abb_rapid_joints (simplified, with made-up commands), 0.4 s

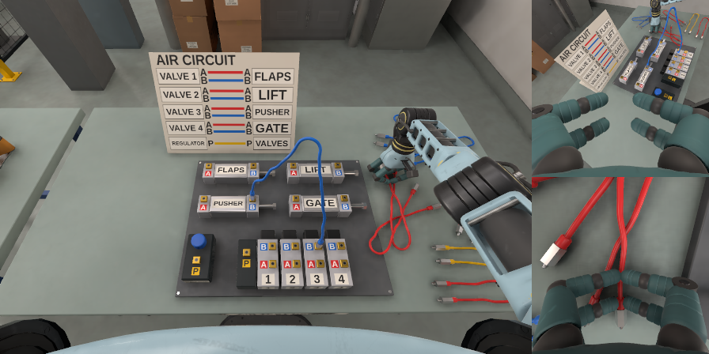R joints 56 23 -50 22 -127 80 80, 537 -376 815, -17 -2 -99, -9 100 0, 0, tips 19 -7 110, 19 8 109, -19 10 108, -19 -10 106. L joints 59 120 -51 114 149 -66 19, 381 382 1241, 45 -60 -66, -86 -50 -13, 26, tips 19 21 109, 19 -21 109, -19 -21 109, -19 21 109. Torso joints 792. Base. Head 0 57. Camera 122 2 1479, 54 0 -84, 0 -100 0
T_ROB_R: MoveAbsJ [56.3,22.6,-49.9,21.6,-126.6,79.9,79.7], v10, fine, tool0;
T_ROB_R: g_MoveTo 0.0;
T_ROB_R: Set_thumb [18.6,-6.6,109.7];
T_ROB_R: Set_index [18.6,7.8,109.2];
T_ROB_R: Set_middle [-18.6,10.3,107.6];
T_ROB_R: Set_ring [-18.6,-9.7,106.4];
T_ROB_L: MoveAbsJ [59.0,120.1,-51.0,113.9,149.2,-66.5,19.2], v10, fine, tool0;
T_ROB_L: g_MoveTo 26.0;
T_ROB_L: Set_thumb [18.6,21.0,109.2];
T_ROB_L: Set_index [18.6,-21.2,109.2];
T_ROB_L: Set_middle [-18.6,-21.2,109.0];
T_ROB_L: Set_ring [-18.6,21.2,109.1];
Set_torso [792.2];
Set_base [0.0,0.0,0.0];
Set_head [0.0,57.1];

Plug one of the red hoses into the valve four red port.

T_ROB_R: MoveAbsJ [49.7,36.1,-48.2,51.0,-124.1,89.1,86.5], v300, fine, tool0;
T_ROB_R: Set_thumb [18.6,3.1,101.7];
T_ROB_R: Set_index [18.6,-6.0,98.0];
T_ROB_R: Set_middle [-18.6,-0.8,99.7];
T_ROB_R: Set_ring [-18.6,0.8,99.3];
T_ROB_L: MoveAbsJ [59.2,120.3,-51.2,114.0,149.4,-66.5,19.0], v10, fine, tool0;
T_ROB_L: g_MoveTo 26.1;
T_ROB_L: Set_thumb [18.6,21.0,109.1];
T_ROB_L: Set_index [18.6,-21.7,109.2];
T_ROB_L: Set_middle [-18.6,-21.5,108.9];
T_ROB_L: Set_ring [-18.6,21.6,108.9];
Set_base [-0.1,0.0,0.0];
Set_head [-0.1,57.0];
